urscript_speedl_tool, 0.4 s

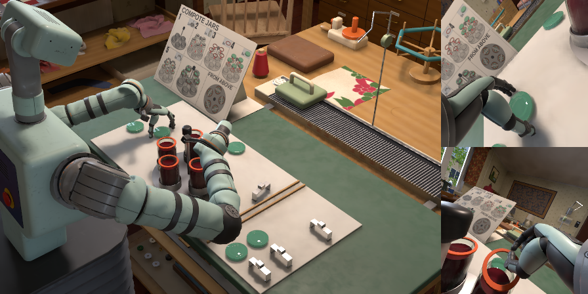R -14 1063 1483, -9 78 61, 54 -48 69, 0, tips 15 29 90, 16 44 92, 6 37 56. L -210 1172 1669, 0 100 0, -77 0 -64, 72, tips 13 3 104, 18 -82 105, 4 -82 105. Base. Camera 1195, -1 60 80, 100 1 0

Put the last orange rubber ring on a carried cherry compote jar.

speedl(in_tool([0.000, -0.002, 0.000, 0.00, 0.00, 0.00]), a=5) # right
rq_move(218) # right
set_thumb([0.000, -0.015, 0.001]) # right
set_index([-0.002, 0.021, 0.000]) # right
set_middle([0.000, 0.000, 0.012]) # right
speedl(in_tool([0.000, 0.000, 0.000, 0.00, 0.00, 0.00]), a=5) # left
rq_move(27) # left
set_thumb([0.000, 0.000, 0.000]) # left
set_index([0.000, 0.000, 0.000]) # left
set_middle([0.000, 0.000, 0.000]) # left
set_base([0.000, 0.000, 0.000])
